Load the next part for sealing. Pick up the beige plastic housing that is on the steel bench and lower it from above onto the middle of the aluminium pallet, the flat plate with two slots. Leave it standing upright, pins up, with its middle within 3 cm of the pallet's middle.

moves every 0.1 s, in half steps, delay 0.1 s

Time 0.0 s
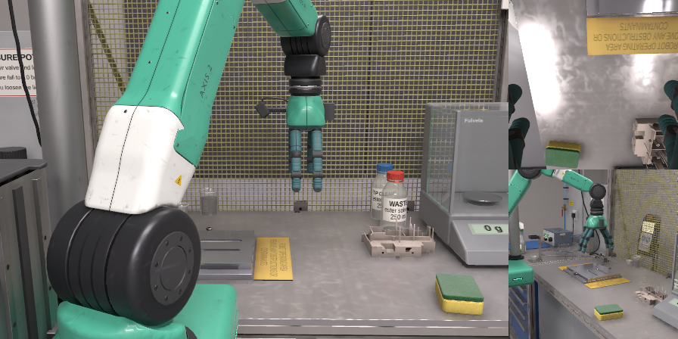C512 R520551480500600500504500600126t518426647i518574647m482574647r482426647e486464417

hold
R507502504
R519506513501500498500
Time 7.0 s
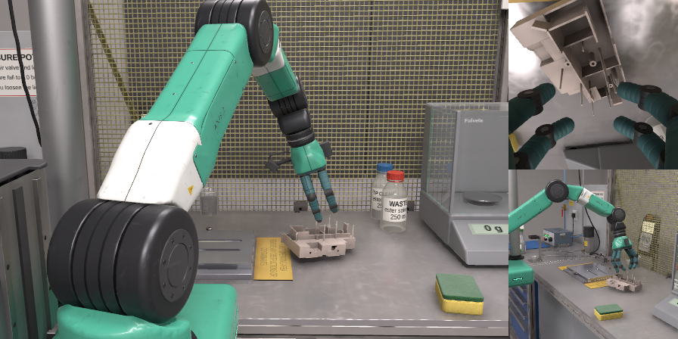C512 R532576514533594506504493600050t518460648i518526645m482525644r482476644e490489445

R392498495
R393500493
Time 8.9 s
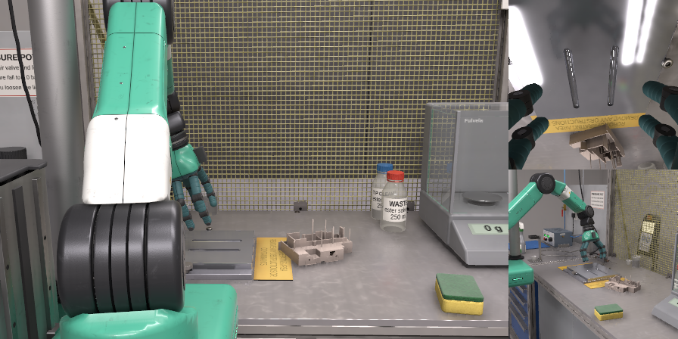C512 R470577510532595505504494600101t518441647i518558647m482558647r482442647e455480442

R569490502498494506500m500511499
R588492502497490509500t500495499
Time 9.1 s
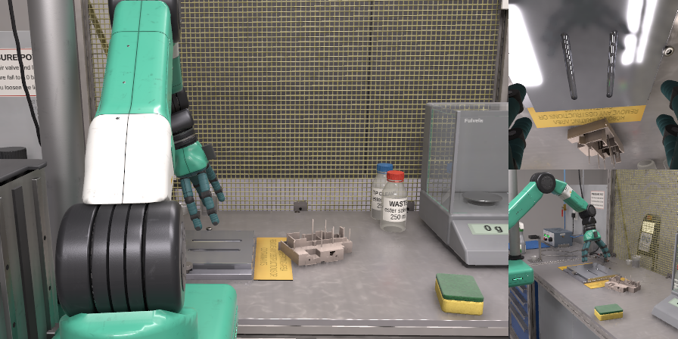C512 R475576510531595505503494600126t518429648i518572647m482573647r482427647e458480442

R601494502495484513500t500497499
R605496502494478517500t500499499
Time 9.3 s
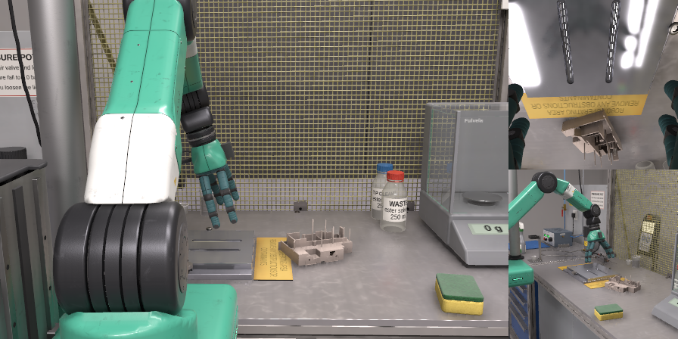C512 R485575510527596504499496600126t518426647i518574647m482574647r482426647e463479442

R603498501494474519500
R605500502493472521500
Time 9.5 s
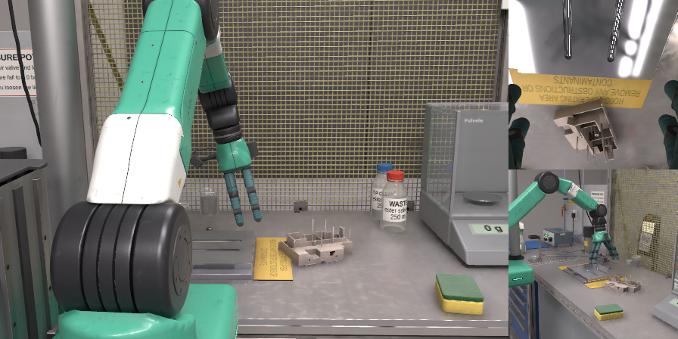C512 R495575511520598504491498600126t518426647i518574647m482574647r482426647e471480441

R607500503493472521500
R608502505494474519500
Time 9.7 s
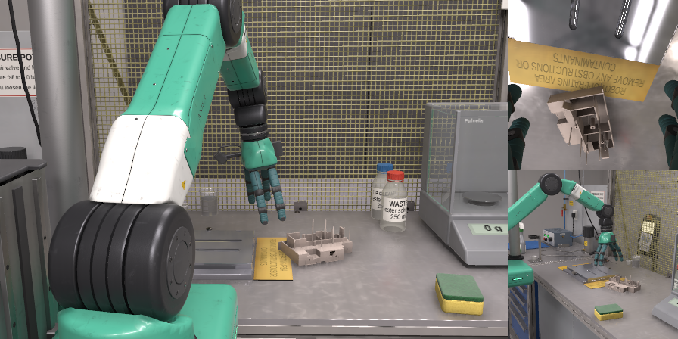C512 R506575511512599503481499598126t518426646i518574647m482574647r482426647e479481442

R606504504494478517500
R597504501495484513500
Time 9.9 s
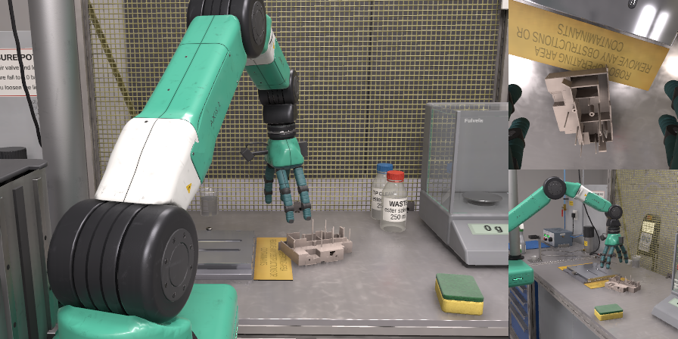C512 R517575511505600502472500596126t518426646i518574647m482574647r482426647e487486443

R584506501497490508500
R563506500
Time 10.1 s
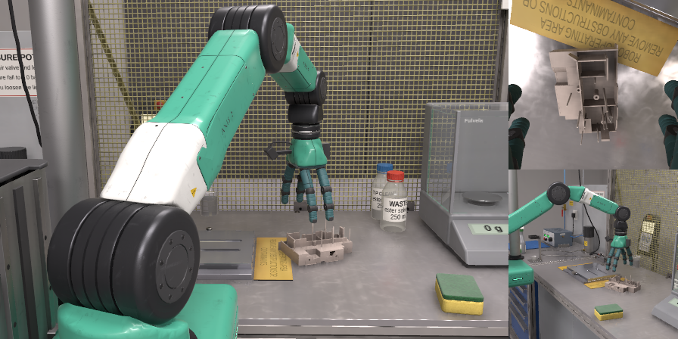C512 R527575511500600500467500595126t518426646i518574647m482574647r482426647e495491445

R542508502500498500500
R523506501
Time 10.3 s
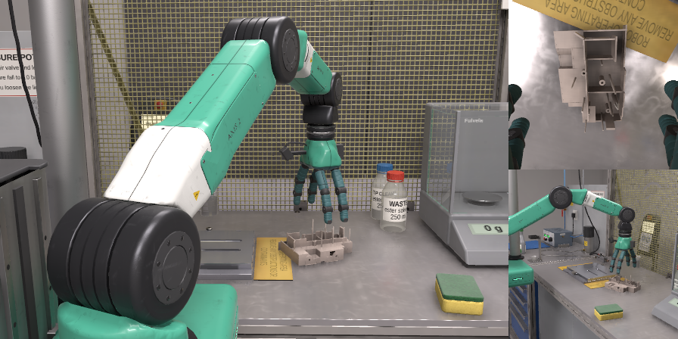C512 R533576511500600500466500594126t518426646i518574647m482574647r482426647e499495446

hold
hold
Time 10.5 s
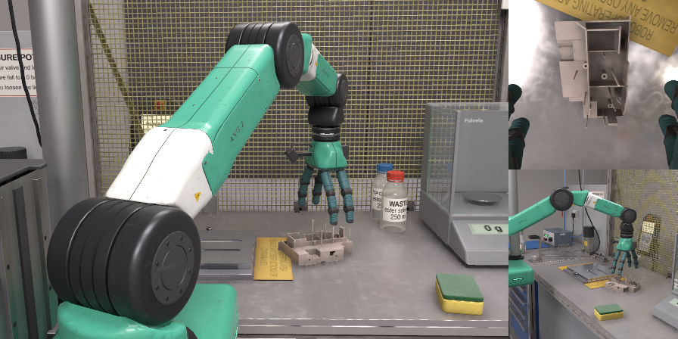C512 R535577512500600500466500594126t518426646i518574647m482574647r482426647e501497446

R500500500
hold
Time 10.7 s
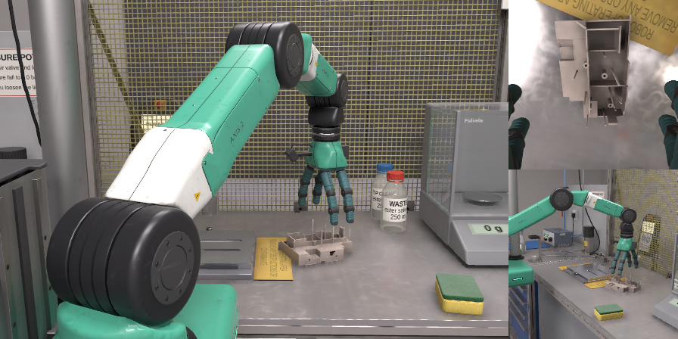C512 R535577512500600500466500594126t518426646i518574647m482574647r482426647e501497446

R500504500
R499520497
R499540497
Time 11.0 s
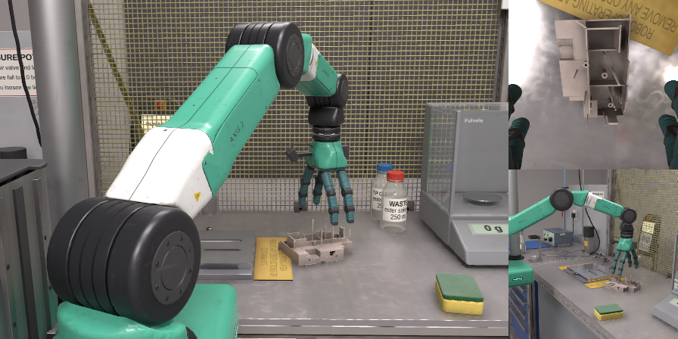C512 R535577512500600500466500594126t518426646i518574647m482574647r482426647e501497446

R501564498
R503576499
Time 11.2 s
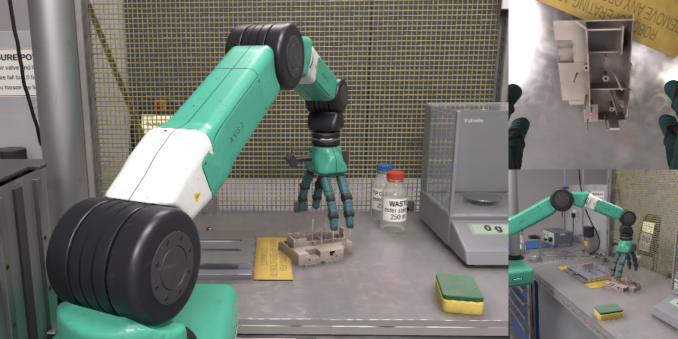C512 R535581511500600500466500594126t518426646i518574647m482574647r482426647e501498447

R501570498
R500554500
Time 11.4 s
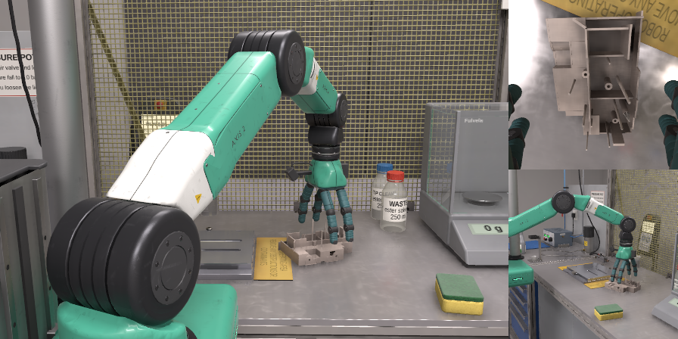C512 R535589511500600500466500594126t518426646i518574647m482574647r482426647e502501448

R500538500
R500526500
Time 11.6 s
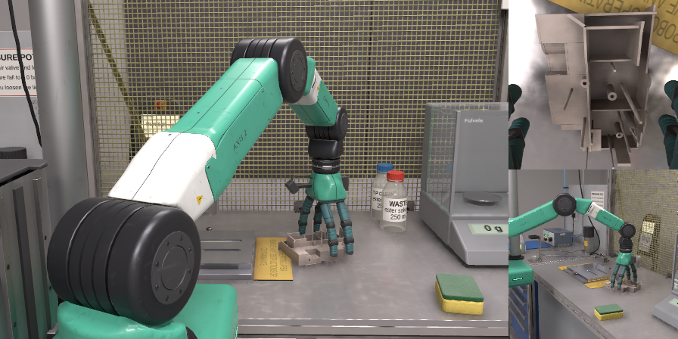C512 R535595511500600500466500594126t518426646i518574647m482574647r482426647e503503449

hold
hold
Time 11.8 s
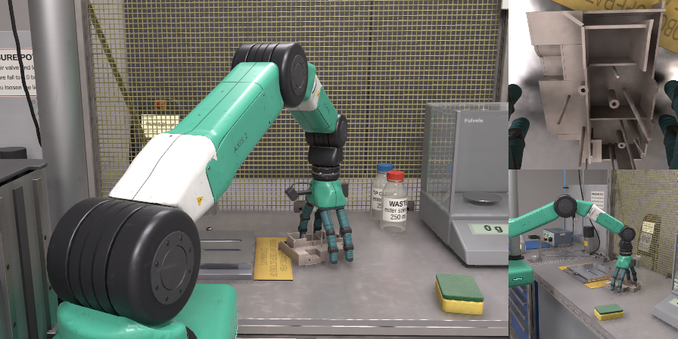C512 R535598511500600500466500594126t518426646i518574647m482574647r482426647e503504450

R500500500
hold
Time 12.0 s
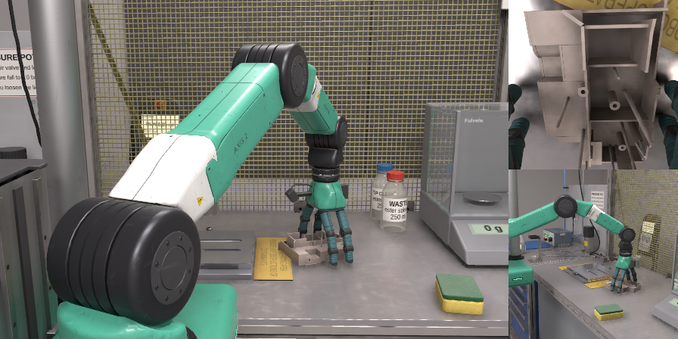C512 R535598511500600500466500594126t518426646i518574647m482574647r482426647e503505450

Rt500507500i500493500m500493500r500507500
Rt500513500i500488500m500488500r500512500
Rt500512500i500489500m500489500r500511500
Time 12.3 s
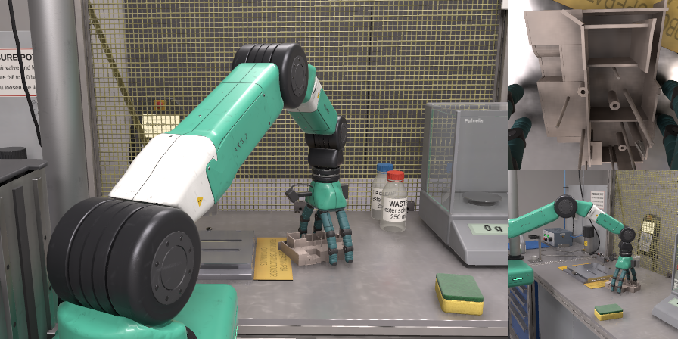C512 R535598511500600500466500594123t518431647i518569647m482569647r482431647e503505450

Rt500509499i500489499m500490499r500510499
Rt500505500i500489500m500489500r500510500
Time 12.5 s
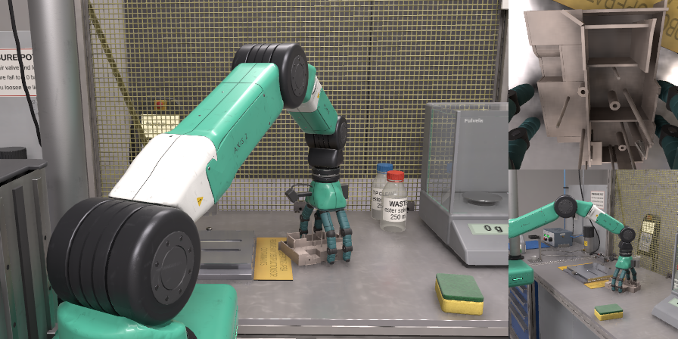C512 R535598511500600500466500594106t518439647i518561647m482562647r482438647e503505450

Rt500504500i500496500m500491500r500509500
Rt500505500i500495500m500495500r500504500
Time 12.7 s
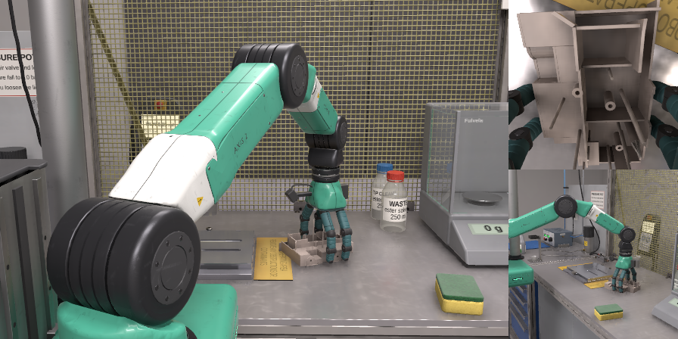C512 R535598511500600500466500594097t518443647i518555647m482555647r482444647e503505450

Rt500503500i500499500m500499500r500500499
Rt500508502i500479500m500479500r500520500
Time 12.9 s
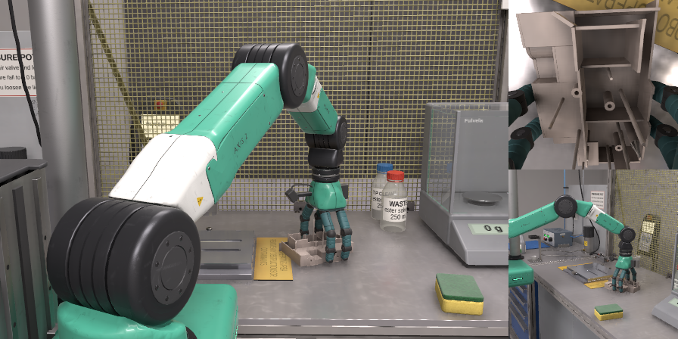C512 R535598511500600500466500594095t518444646i518555647m482555647r482445647e503505450

Rt500521501i500461496m500460496r500539496
Rt500531499i500450490m500449490r500551491
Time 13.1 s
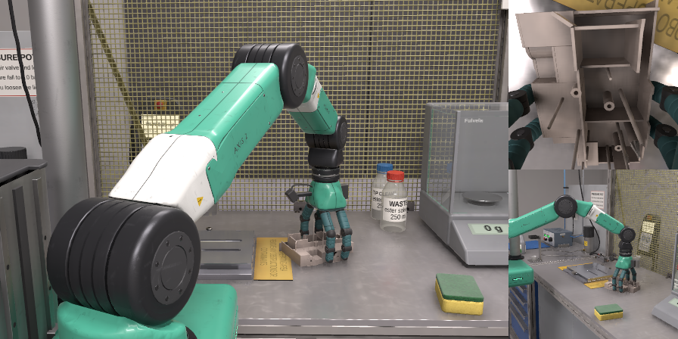C512 R535598511500600500466500594093t518444647i518552647m482553647r482446646e503505450

Rt500532498i500453490m500452490
R500498500t500531498i500455491m500453491r500550491
R500488500t500529498i500457492m500456492r500547492
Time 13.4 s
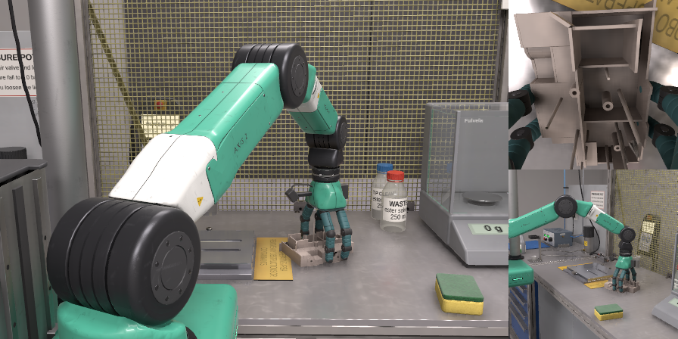C512 R535598511500600500466500594091t519444647i518551647m482552647r482446646e503505450

R498474499t500526499i500461494m500459494r500543494
R492454499t500523500i500464495m500463495r500540496
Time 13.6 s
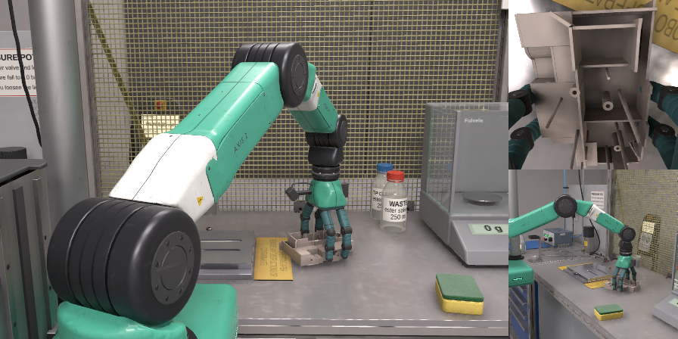C512 R535597511500600500466500594091t519444647i518551647m482552647r482446646e503504450

R485440501t500520500i500467496m500466496r500536497
R476440502t500519500i500470497m500469497r500534497
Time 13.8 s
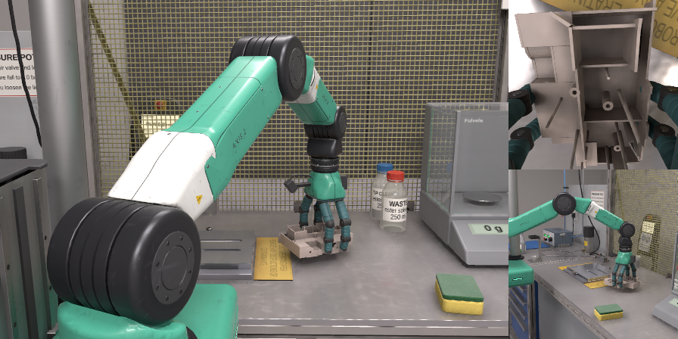C512 R534591511500600500466500594091t519444647i518551647m482552647r482446646e502502449

R470446502t500517501i500471498m500470498r500533498
R468460500i500473498m500471498r500532499
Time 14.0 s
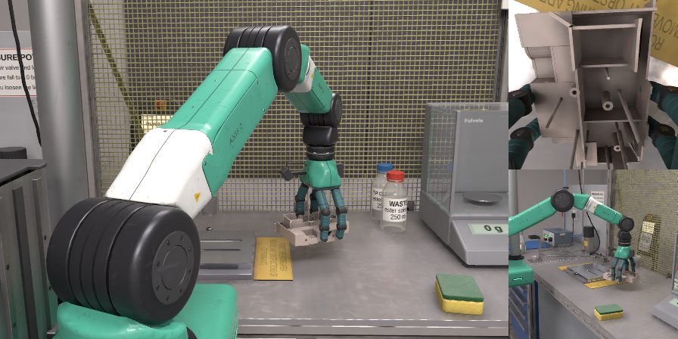C512 R532585511500600500466500594091t519444647i518551647m482552647r482446646e500498448

R475476500m500472498r500531499
R487490500r500533498
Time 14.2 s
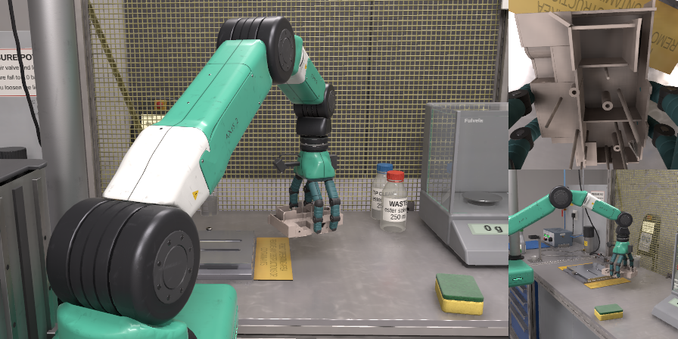C512 R528581511500600501466500594092t519444647i518551647m482552647r482445647e498495446

Rt500519500i500471497m500470497r500535497
hold
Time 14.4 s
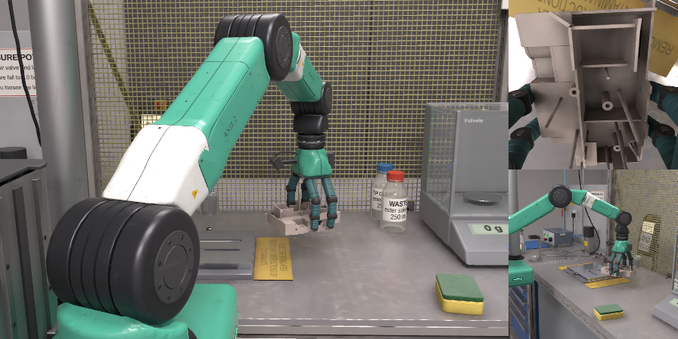C512 R527581511500600500466500594092t519444647i518551647m482552647r482445647e497494446

hold
R485498501499502502500
R466494501499506502500
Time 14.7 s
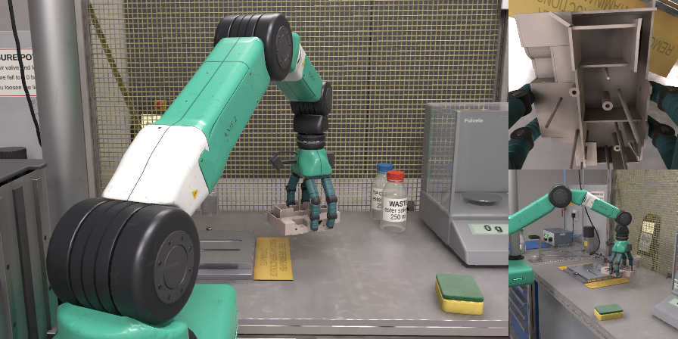C512 R527581511500600500466500594091t519444647i518551647m482552647r482445647e497494446

R439488498500512500500
R418486498500516500500
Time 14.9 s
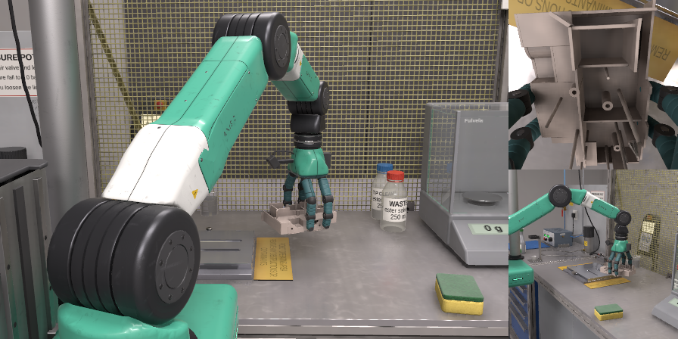C512 R524580511499600500468500595091t519444647i518551647m482552647r482445647e495493446

R404488497499522502500
R398492497499526502500
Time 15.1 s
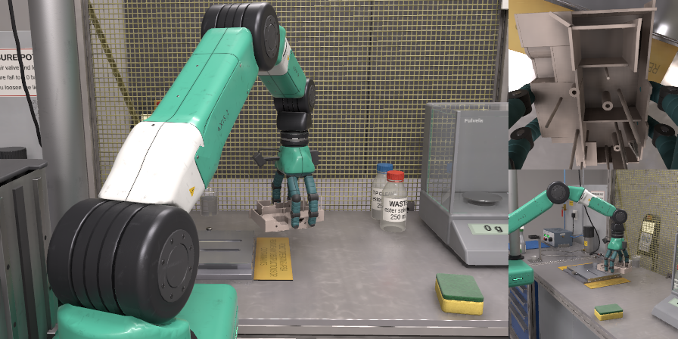C512 R516579511500600500473500596091t519444647i518551647m482552647r482445647e491489445

R395494498499528502500
R391498497497528501500
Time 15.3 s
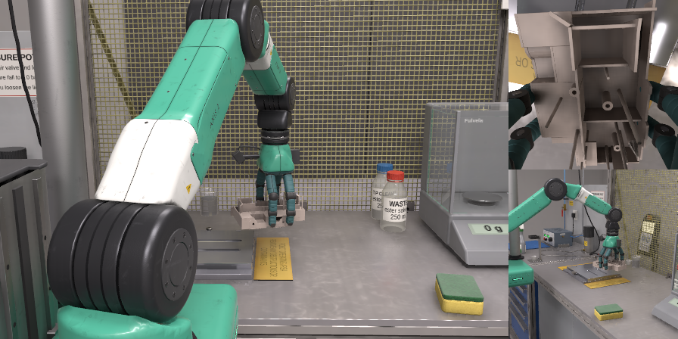C512 R505578511499600500482500598091t519444647i518551647m482552647r482445647e485486444

R392500499497526501500
R395504498499524502500
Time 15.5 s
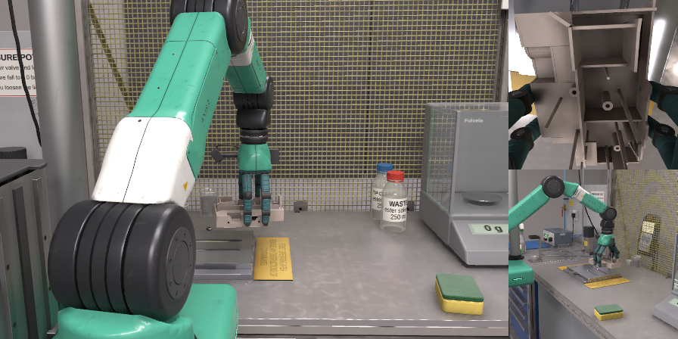C512 R494578511499600500493500600091t519444647i518551647m482552647r482445647e479484444

R406504498499516502500
R421508496499510502500
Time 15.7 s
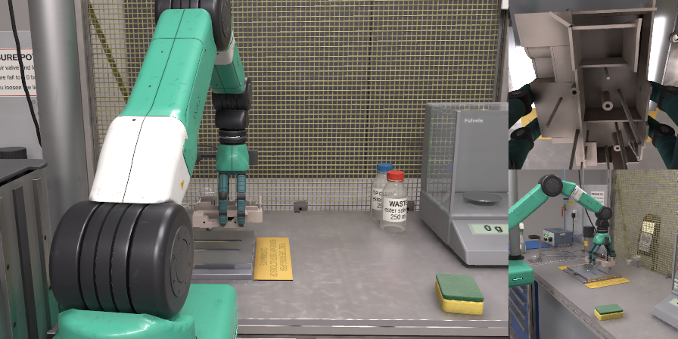C512 R483578511499600499502501600091t519444647i518551647m482552647r482445647e474482444

R444510498
R464508500
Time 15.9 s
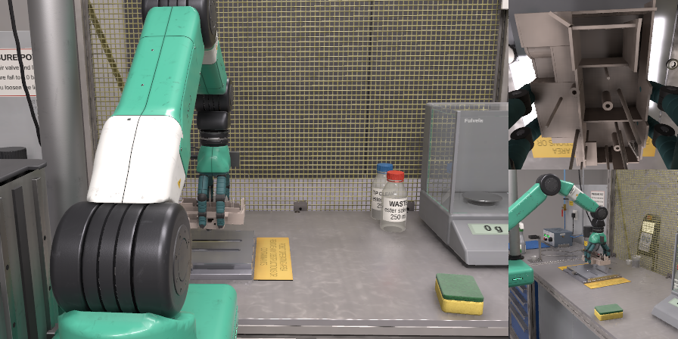C512 R474579510498600499505501600091t519444647i518551647m482552647r482445647e469482444

R481504500
hold
